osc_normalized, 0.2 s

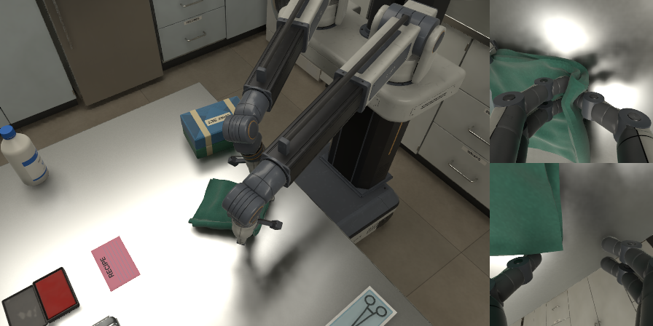R 521 217 902, -32 15 -94, -68 -73 11, 61, tips 0 -40 145, 12 38 147, -12 39 147. L 657 292 906, -22 -27 -94, 75 57 -34, 0, tips 0 7 143, 12 -7 145, -12 -8 145. Camera 963 734 1810, -36 -53 -77, -82 57 0

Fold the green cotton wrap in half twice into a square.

[0.000, 0.000, 0.000, 0.000, 0.000, 0.000, 0.01, 0.000, 0.000, 0.000, 0.000, 0.000, 0.000, 0.000, 0.000, 0.000, 0.007, 0.006, 0.004, 0.000, -0.016, 0.000, 1.00, 0.000, 0.000, 0.000, 0.000, 0.000, 0.000, 0.000, 0.000, 0.000]
